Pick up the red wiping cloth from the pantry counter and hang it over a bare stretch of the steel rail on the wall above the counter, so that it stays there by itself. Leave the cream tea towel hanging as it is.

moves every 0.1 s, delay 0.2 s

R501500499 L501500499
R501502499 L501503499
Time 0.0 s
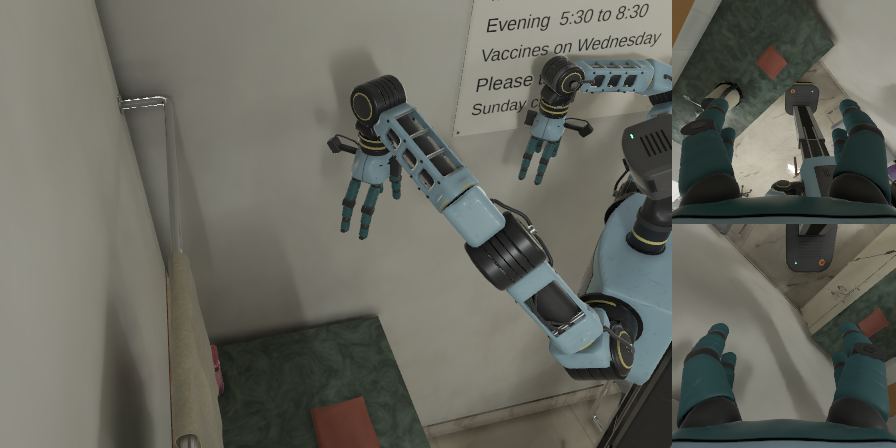C540 R623691531500600500449500414112t519434631i519566631m481566631r481434631e696650545 L520665454500600500551500586112t519566631i519434631m481434631r481566631e567646406

R501509499e499509500 L501509499e499510501
R501516499e499517500 L501516498e500518502
R501520499e499522499 L501520498e500524503
R501517499e499518499 L501517499e500520503
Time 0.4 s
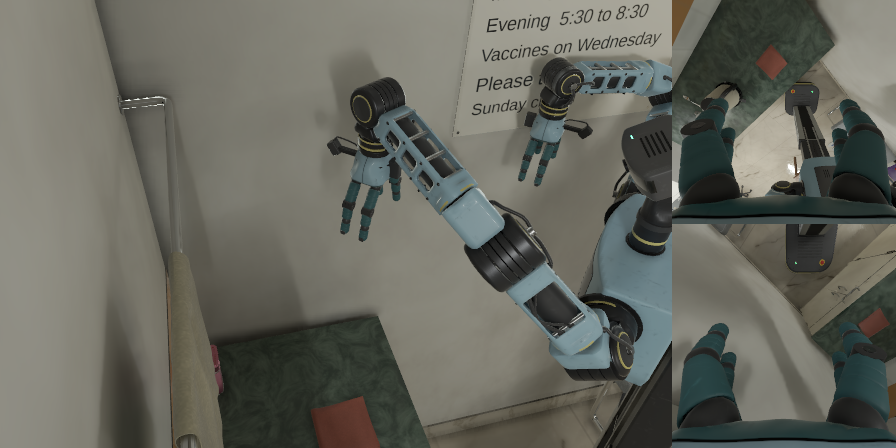C540 R623693531500600500449500414112t519434631i519566631m481566631r481434631e696651546 L520667454500600500551500586112t519566631i519434631m481434631r481566631e567647406

Re499510500 L502510499e500512502
hold
hold
hold
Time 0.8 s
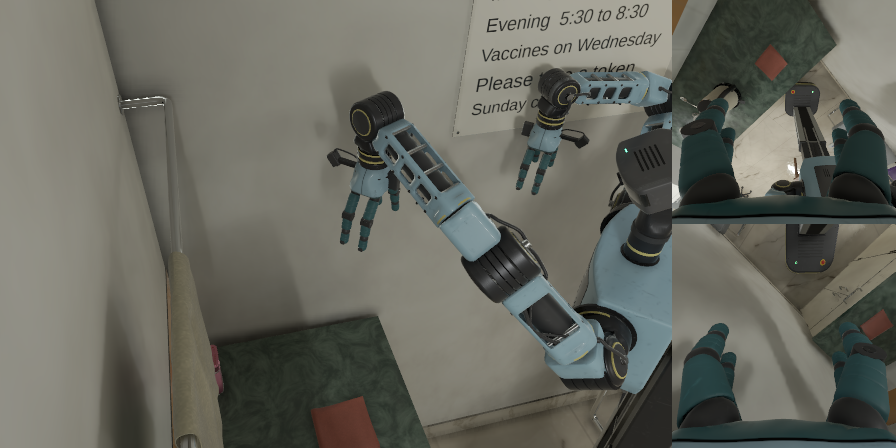C540 R622698531500600500449500414112t519434631i519566631m481566631r481434631e696657545 L520672454500600500551500586112t519566631i519434631m481434631r481566631e567654406

hold
hold
L499507498500501500500t500499500i500501500m500501500r500499500
L498515497500502500500t500496500i500504500m500504500r500496500
L496529494500505500500t500494502i500509503m500509503r500491503
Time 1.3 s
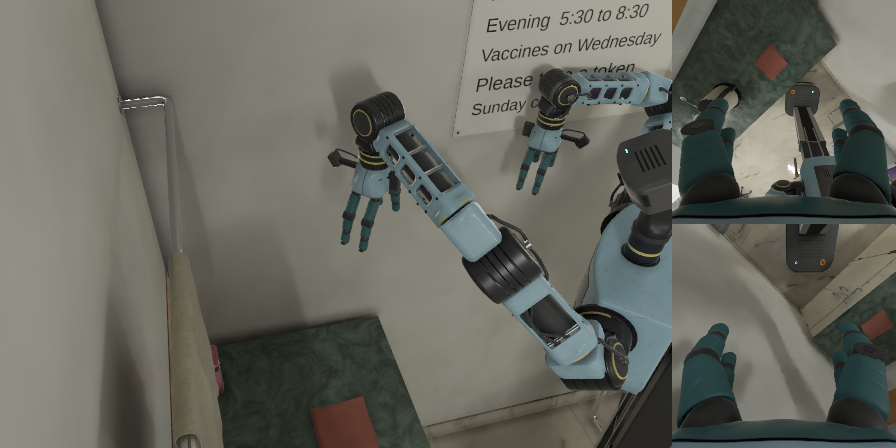C540 R623698531500600500449500414112t519434631i519566631m481566631r481434631e696658546 L520672454500600500551500586112t519566631i519434631m481434631r481566631e567654406

L494541492501507500500t500496500i500504500m500504500r500496500
L491553490501509500500t500496499i500503499m500503499r500497499
L490561489501511499500t500498499i500501499m500501499e486516471
L489565489501511499500t500496499i500503499m500503499r500497499
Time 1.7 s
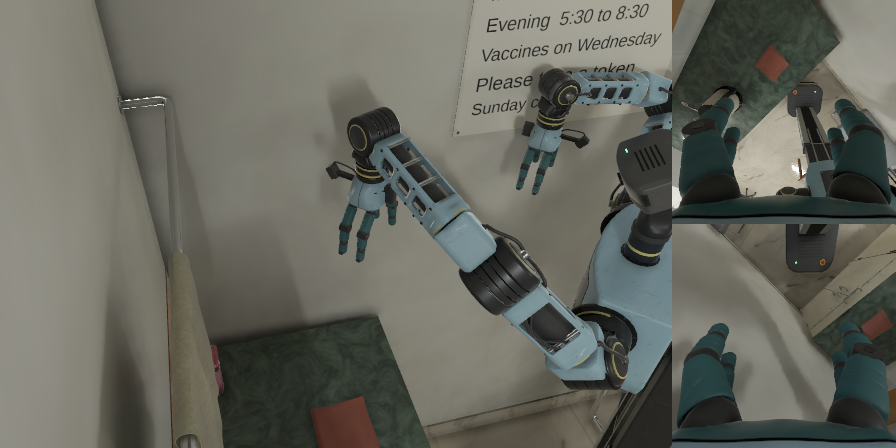C540 R623698531500600500449500414112t519434631i519566631m481566631r481434631e696658546 L518681453500600500555500583104t519561632i519440632m481440632r481560632e565655400

L489566490501512499500t500495500i500504500m500504500r500495500e483526476
L489566490501511500500t500495500i500504500m500504500r500495500e481530478
L489566490501511500500t500494500i500510500m500510500r500495500e480535481
R501500499 L489566489501511500500t500495500i500504500m500504500r500495500
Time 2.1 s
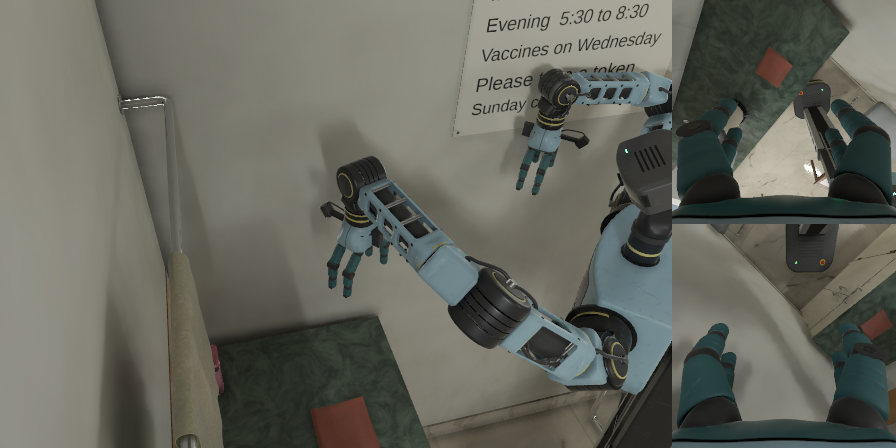C540 R622698531500600500449500414112t519434631i519566631m481566631r481434631e696658546 L514703450501600500566499575096t519556631i519443631m481443631r481557631e560662390

L489567489501512500500t500495500i500509500m500509500r500490500
L490566490501512500500t500495500i500504500m500504500r500495500e486534490
L490566490501511500500t500495500i500509500m500509500r500491500
L489566490501511500500t500495500i500504500m500504500r500495500
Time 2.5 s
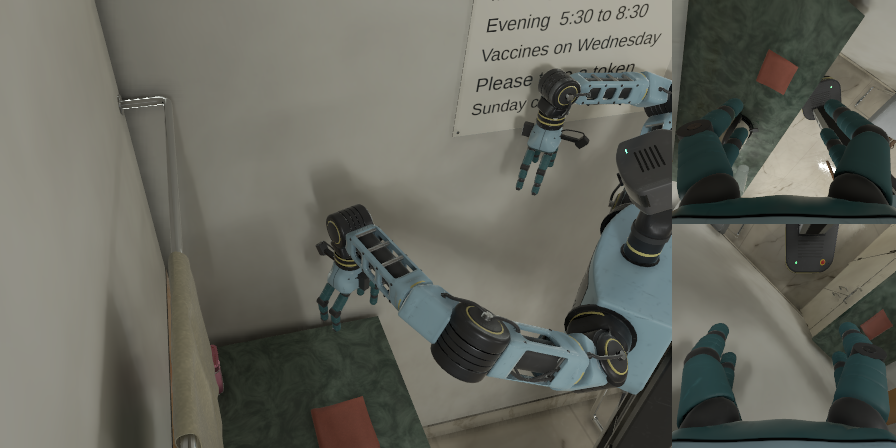C540 R622698531500600500449500414112t519434631i519566631m481566631r481434631e696658546 L510727446501600501576499566083t519549631i519450631m481450631r481550631e554673384

L489566490500511500500t500495500i500509500m500509500r500495500
L489567490500511500500t500495500i500504500m500504500r500495500
L489567490501511500500t500495500i500509500m500509500r500490500
L489567490501512500500t500495500i500504500m500504500r500495500
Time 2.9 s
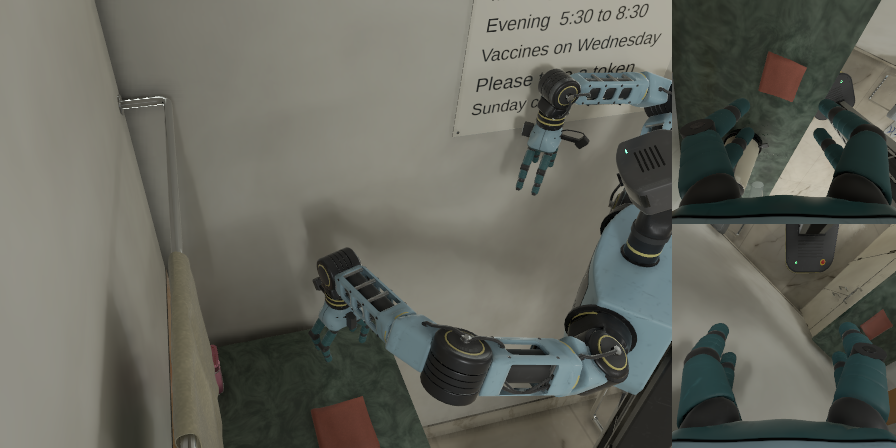C540 R622698530500600500449500414112t519434631i519566631m481566631r481434631e696658546 L506750443502600501584498554069t519543631i519458631m481458631r481543631e550685382

L489566489501512501500t500490500i500509500m500509500r500491500
L489566489501512501500t500495500i500505500m500505500r500495500
L488565490501511501500t500495500i500505500m500505500r500495500
L489561491501510501500t500495500i500505500m500505500r500495500
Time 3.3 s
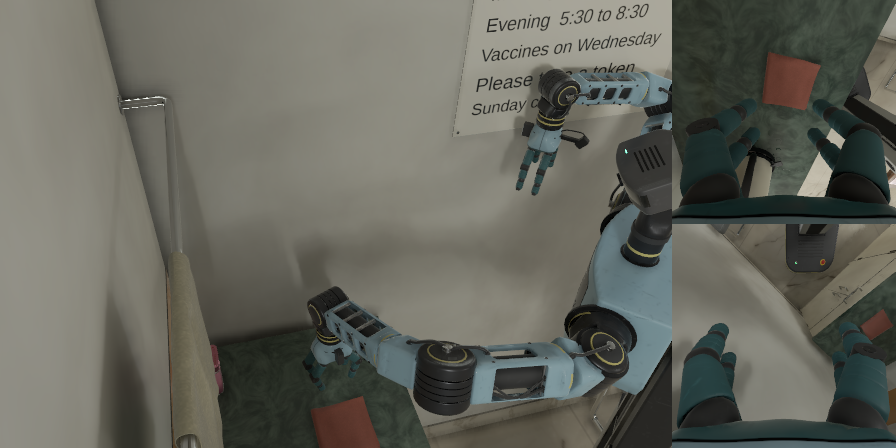C540 R622698530500600500449500414112t519434631i519566631m481566631r481434631e696658545 L501774440504600501591497542054t519536631i519465631m481465631r481535631e547695384

L491554492501509501500i500506500m500506500r500495500
L493541494501507501500t500495500i500505500m500505500r500495500
L495528495500505501500i500505499m500505499r500495499
L498514498t500491498i500513496m500513496r500487497
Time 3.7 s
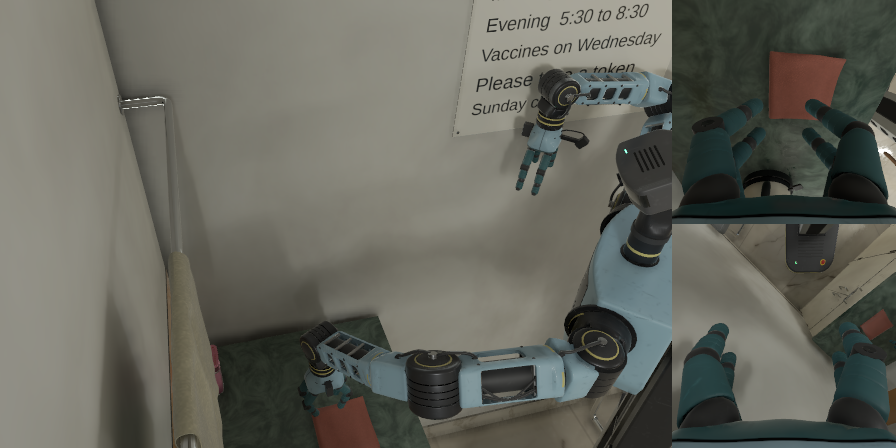C540 R622698530500600500449500414112t519434631i519566631m481566631r481434631e696658545 L497796437504600501595496530041t519529631i519471632m481471632r481529631e545706389

L500505499t500497499i500505499m500505499r500495499
Lt500501501i500498501m500498501r500502501
Lt500503501
hold
